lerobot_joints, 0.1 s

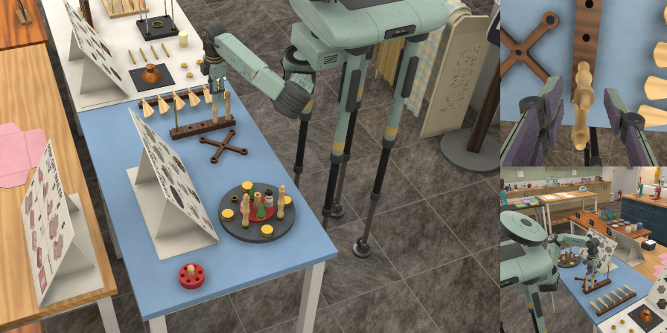R joints -63 112 60 126 55 99 103, 542 -50 156, 0 0 -100, 9 -100 0, 42. Torso joints 618. Base. Camera 1093 1553 1430, -29 -66 -70, -93 38 2
{"j1.pos": -62.8, "j2.pos": 111.8, "j3.pos": 60.3, "j4.pos": 125.8, "j5.pos": 54.9, "j6.pos": 98.6, "j7.pos": 103.4, "grip.pos": 35, "t1.pos": 617.6, "forward.pos": 0.0, "left.pos": 0.0, "turn_left.pos": 0.0}

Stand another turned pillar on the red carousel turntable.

{"j1.pos": -62.8, "j2.pos": 111.1, "j3.pos": 61.5, "j4.pos": 127.2, "j5.pos": 56.1, "j6.pos": 97.5, "j7.pos": 102.8, "grip.pos": 35, "t1.pos": 617.6, "forward.pos": -0.1, "left.pos": 0.1, "turn_left.pos": 0.0}
